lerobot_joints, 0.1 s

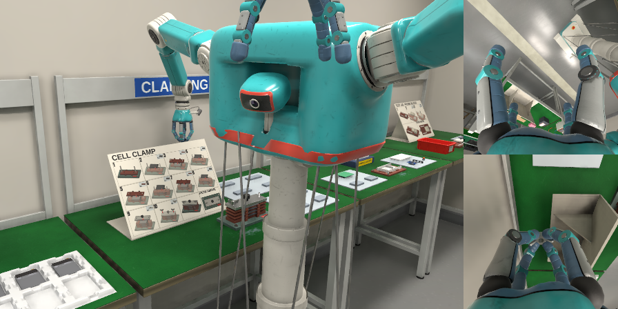R joints -22 109 -101 87 54 39 -14, -154 -705 254, 0 0 -100, 70 71 0, 11, tips 0 -12 123, 13 0 123, 0 12 123, -12 0 123. L joints 88 73 -51 96 -73 115 -42, 427 336 615, 0 0 -100, 0 -100 0, 126, tips 0 73 123, 73 0 123, 0 -73 123, -73 0 123. Torso joints 681. Base. Camera 778 636 614, -65 -72 -25, -75 67 2
{"right_j1.pos": -21.7, "right_j2.pos": 109.4, "right_j3.pos": -101.1, "right_j4.pos": 87.5, "right_j5.pos": 54.4, "right_j6.pos": 39.0, "right_j7.pos": -14.1, "right_grip.pos": 9, "right_thumb_x.pos": 0.0, "right_thumb_y.pos": -12.3, "right_thumb_z.pos": 122.5, "right_index_x.pos": 12.5, "right_index_y.pos": 0.0, "right_index_z.pos": 123.2, "right_middle_x.pos": 0.0, "right_middle_y.pos": 11.9, "right_middle_z.pos": 123.3, "right_ring_x.pos": -11.8, "right_ring_y.pos": 0.0, "right_ring_z.pos": 123.0, "left_j1.pos": 87.5, "left_j2.pos": 73.1, "left_j3.pos": -50.9, "left_j4.pos": 96.1, "left_j5.pos": -72.8, "left_j6.pos": 114.9, "left_j7.pos": -41.9, "left_grip.pos": 100, "left_thumb_x.pos": 0.0, "left_thumb_y.pos": 72.7, "left_thumb_z.pos": 123.1, "left_index_x.pos": 72.8, "left_index_y.pos": 0.0, "left_index_z.pos": 123.1, "left_middle_x.pos": 0.0, "left_middle_y.pos": -72.8, "left_middle_z.pos": 123.1, "left_ring_x.pos": -72.8, "left_ring_y.pos": 0.0, "left_ring_z.pos": 123.1, "t1.pos": 681.2, "forward.pos": 0.0, "left.pos": 0.0, "turn_left.pos": 0.0}

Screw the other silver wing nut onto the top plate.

{"right_j1.pos": -24.9, "right_j2.pos": 113.6, "right_j3.pos": -104.5, "right_j4.pos": 94.0, "right_j5.pos": 60.0, "right_j6.pos": 43.2, "right_j7.pos": -26.6, "right_grip.pos": 0, "right_thumb_x.pos": 0.0, "right_thumb_y.pos": -2.7, "right_thumb_z.pos": 117.2, "right_index_x.pos": -5.3, "right_index_y.pos": 0.0, "right_index_z.pos": 112.7, "right_middle_x.pos": 0.0, "right_middle_y.pos": -5.1, "right_middle_z.pos": 113.4, "right_ring_x.pos": 4.4, "right_ring_y.pos": 0.0, "right_ring_z.pos": 114.0, "left_j1.pos": 87.5, "left_j2.pos": 73.1, "left_j3.pos": -50.9, "left_j4.pos": 96.1, "left_j5.pos": -72.7, "left_j6.pos": 114.9, "left_j7.pos": -41.9, "left_grip.pos": 100, "left_thumb_x.pos": 0.0, "left_thumb_y.pos": 72.7, "left_thumb_z.pos": 123.1, "left_index_x.pos": 72.8, "left_index_y.pos": 0.0, "left_index_z.pos": 123.1, "left_middle_x.pos": 0.0, "left_middle_y.pos": -72.8, "left_middle_z.pos": 123.1, "left_ring_x.pos": -72.8, "left_ring_y.pos": 0.0, "left_ring_z.pos": 123.1, "t1.pos": 681.2, "forward.pos": 0.1, "left.pos": 0.0, "turn_left.pos": 0.0}
